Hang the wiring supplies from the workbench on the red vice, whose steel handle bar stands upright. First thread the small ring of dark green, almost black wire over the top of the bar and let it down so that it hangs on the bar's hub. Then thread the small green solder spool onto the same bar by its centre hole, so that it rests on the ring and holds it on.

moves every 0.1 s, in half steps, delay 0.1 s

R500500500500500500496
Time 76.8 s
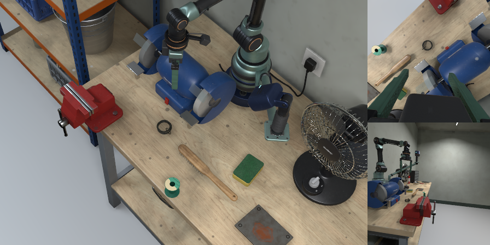C556 R503837516501600500505500600080

R495510499502490499500
R487528494501472497500
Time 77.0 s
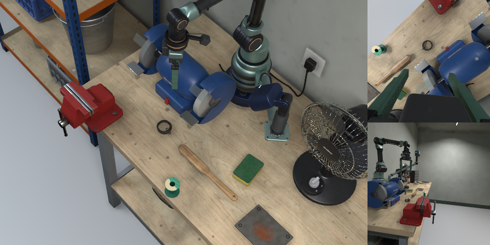C556 R503837516501600500504499600080

R482540492501446495496
R484542493502420492500
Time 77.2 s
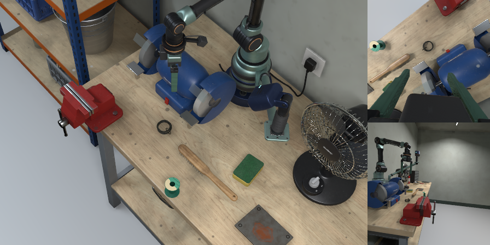C556 R501841515502600501489499599075

R485544495501406490500
R488544495500400488500
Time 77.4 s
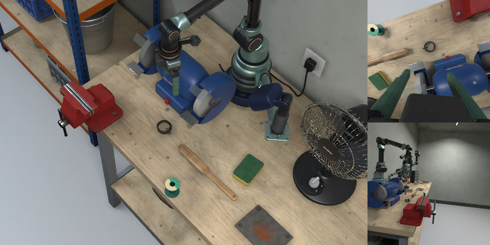C556 R500846514505600503457499591075

R488544495498398485500
R490544494497400486500
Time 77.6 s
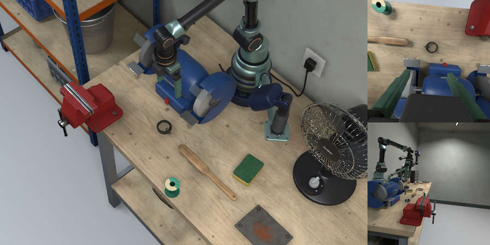C556 R498851514509599506427503568075

R491546496494400485500
R491546496493400483500
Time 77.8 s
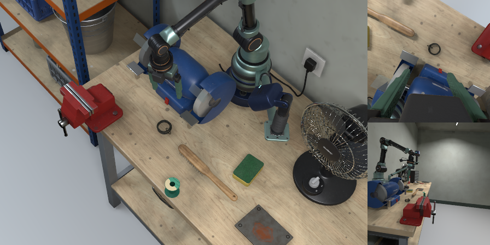C556 R497856513512599508407509536075

R490546494492398482500
R493544495489400481500
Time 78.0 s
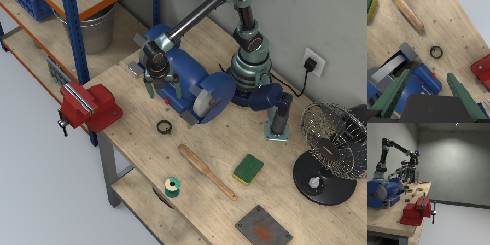C556 R496861513516598510401516498075

R493546495486402480500
R494546497485402478500
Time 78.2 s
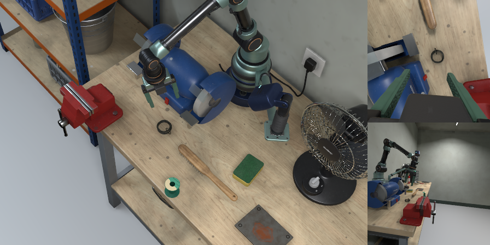C556 R496866513520597513411523461075

R494544497483402478500
R494546497482402476500
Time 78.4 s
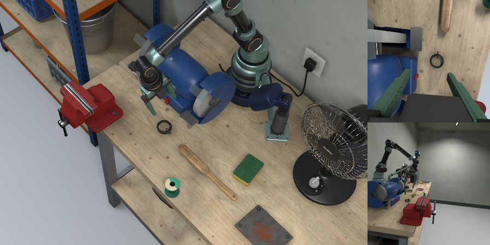C556 R495871512523596515434527430075

R494546497479404475500
R495546499478404473500
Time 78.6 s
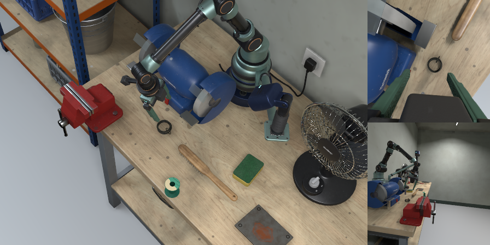C556 R494877512527595517467526409075

R495552499476408474500
R493560500477416476500
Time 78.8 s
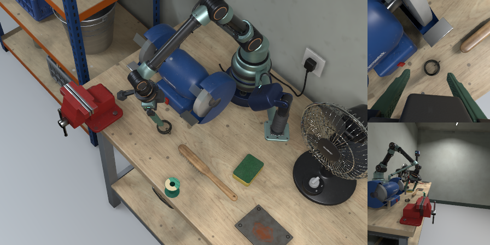C556 R494882512530593519504519402075

R496564500483440482500
R500560500492474493500
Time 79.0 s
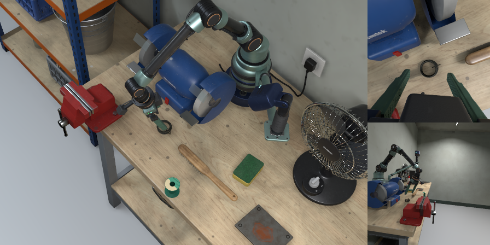C556 R493889512533592521534509406075

R501540502497494499500
R501516502
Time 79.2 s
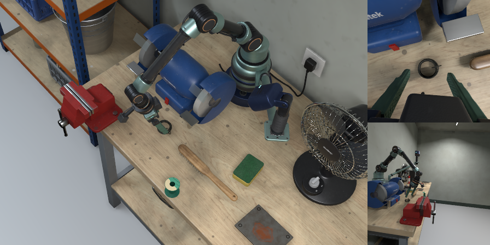C556 R493895512533592521540507408075

hold
hold
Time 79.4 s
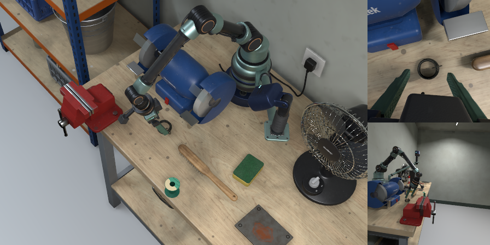C556 R493896512533592521540507408075

R500502500
R500512500
R500522500
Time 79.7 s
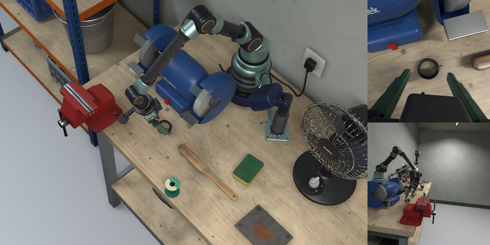C556 R493896512533592521539507408075

R501524502
R504524502
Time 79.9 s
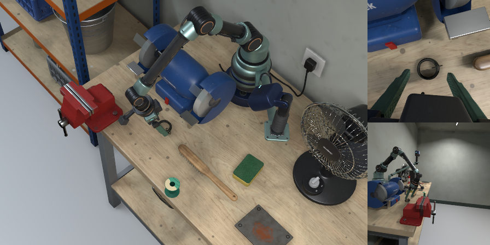C556 R493898512533592521539507408075

R507524505
R507522505
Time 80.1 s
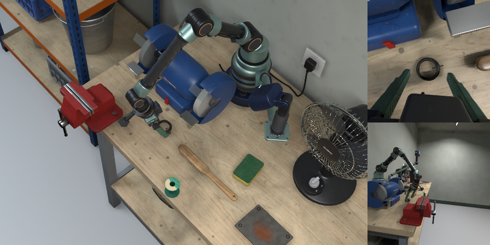C556 R494901512533592521539507408075

R504512502
hold
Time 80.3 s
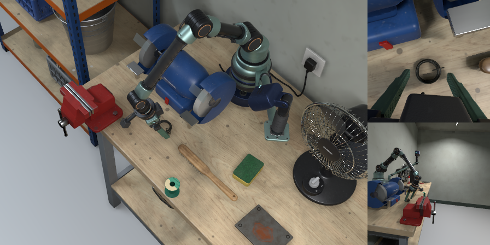C556 R495904513533592521539507408075

hold
R500500500500500500496
hold
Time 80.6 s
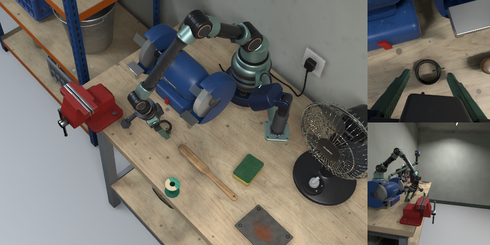C556 R495904513533592521539507408075

hold
R500500500500500500496
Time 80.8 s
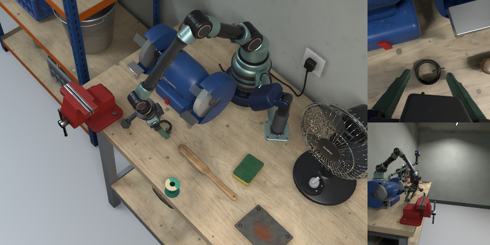C556 R495904513533592521539507408071

R500500500500500500496
R500500500500500500496
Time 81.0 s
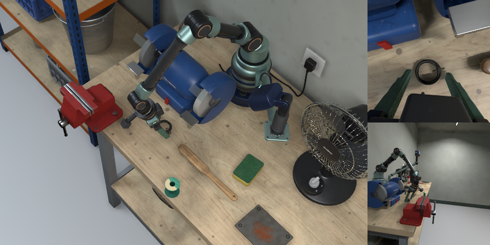C556 R495904513533592521539507408067

R500500500500500500496
R500500500500500500496
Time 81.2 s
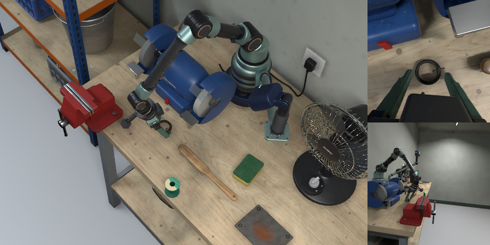C556 R495904513533592521539507408063

R500500500500500500496
R500500500500500500496
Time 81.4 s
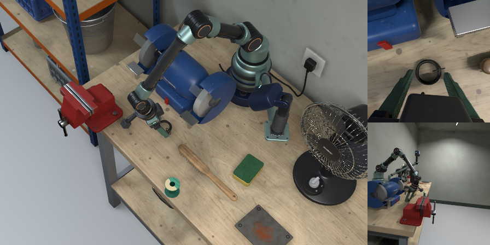C556 R495904513533592521539507408059

R500500500500500500496
R500500500500500500496
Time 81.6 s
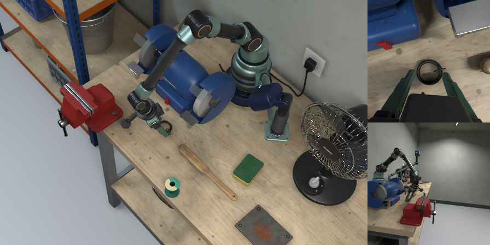C556 R495904513533592521539507408055

R500500500500500500496
hold
R500496500500500500496
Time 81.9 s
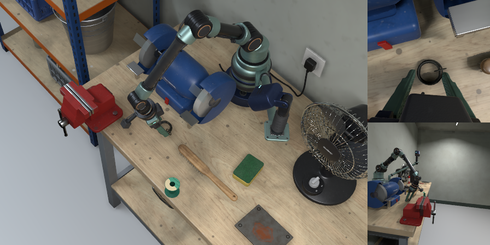C556 R495904513533592521539507408054

R500476500
R500456500
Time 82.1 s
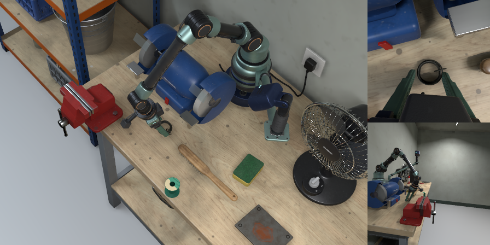C556 R495903513533592521539507408054

R500450500
R500454500
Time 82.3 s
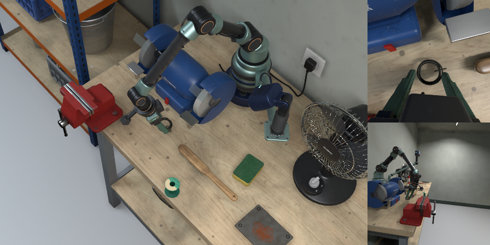C556 R495898513533592521539507408054

R501472502
R501490502
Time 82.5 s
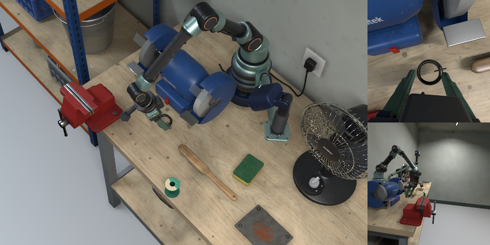C556 R495893513533592521539507408054

hold
hold
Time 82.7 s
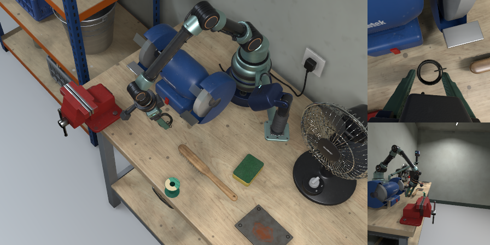C556 R495893513533592521539507408054

R499524498
R499546498
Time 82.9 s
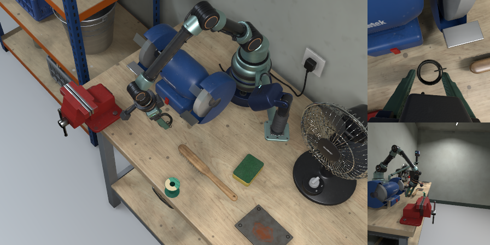C556 R495893513533592521539507408054

R499550498
R499544498498500501517
